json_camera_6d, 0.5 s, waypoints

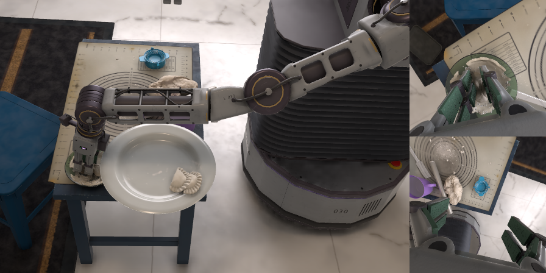R -93 -423 1469, -8 66 75, -2 -75 66, 112. L -317 71 1341, -25 61 75, 19 -73 66, 20. Camera 1105, 8 -66 -75
{"right": {"position": [-0.093, -0.423, 1.469], "rotation": [-0.997, -0.034, -0.073, -0.022, -0.753, 0.658], "gripper": 0.112}, "left": {"position": [-0.317, 0.071, 1.341], "rotation": [-0.949, -0.309, -0.061, 0.194, -0.727, 0.658], "gripper": 0.020}}

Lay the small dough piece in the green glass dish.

{"right": {"position": [-0.093, -0.423, 1.469], "rotation": [-0.997, -0.035, -0.073, -0.022, -0.752, 0.658], "gripper": 0.112}, "left": {"position": [-0.316, 0.069, 1.339], "rotation": [-0.949, -0.309, -0.062, 0.194, -0.728, 0.658], "gripper": 0.037}}
